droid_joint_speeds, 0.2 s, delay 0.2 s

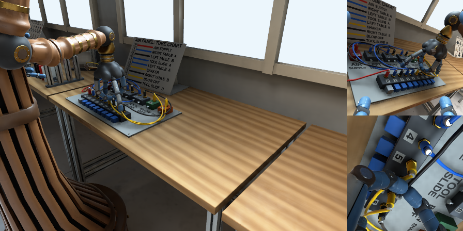R joints 3 -24 -28 114 -11 -93 37, 311 -51 74, 0 0 -100, 97 -26 0, 0, tips 0 -8 164, 120 0 175, 0 9 164, -120 0 175. L joints 13 -56 33 98 126 -90 33, 122 297 244, 84 -55 2, -19 -26 95, 195, tips 0 110 179, 110 0 179, 0 -109 179, -109 0 179. Torso joints 623. Camera -220 -1006 505, 63 64 -44, 72 -70 0

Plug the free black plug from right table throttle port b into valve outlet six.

[0.00, 0.00, 0.00, 0.01, 0.00, -0.01, 0.00, 0.94, 0.000, -0.022, 0.002, 0.033, 0.000, -0.027, 0.000, 0.021, 0.004, -0.032, 0.000, -0.027, 0.00, 0.00, 0.00, 0.00, 0.00, 0.00, 0.00, 0.00, 0.000, 0.000, 0.000, 0.000, 0.000, 0.000, 0.000, 0.000, 0.000, 0.000, 0.000, 0.000, 0.001]
